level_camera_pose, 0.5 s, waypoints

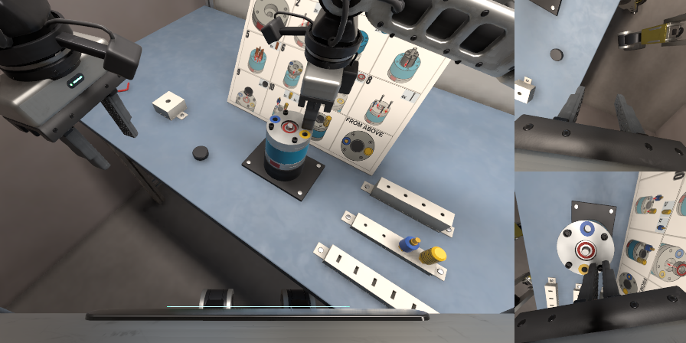R 94 298 303, -1 100 2, 28 -2 96, 9. L -199 247 204, 0 100 0, -36 0 -93, 50. Base. Head 0 57. Camera 441, 0 84 54, 100 0 0
R523574326499600502528498596009 L450562301500600500464500407050 B500500500 E500500

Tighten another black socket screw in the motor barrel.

R524574326499600502550499587000
